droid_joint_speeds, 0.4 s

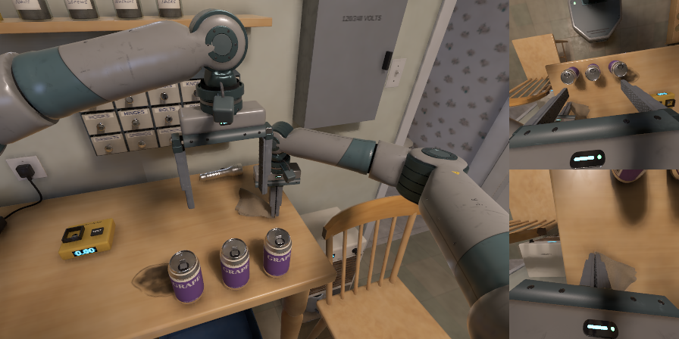R joints 80 38 -83 83 82 -89 55, 690 -267 901, 0 0 -100, 17 98 0, 3. L joints 104 4 -78 92 105 -102 91, 514 -93 1155, 0 0 -100, 0 100 0, 128. Torso joints 713. Camera 142 -28 1458, 79 -25 -56, -30 -95 0

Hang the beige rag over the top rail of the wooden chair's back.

[0.00, 0.00, 0.00, -0.01, 0.00, -0.01, -0.01, 0.74, 0.00, 0.00, 0.00, 0.00, 0.00, 0.00, 0.00, 0.00, 0.000]
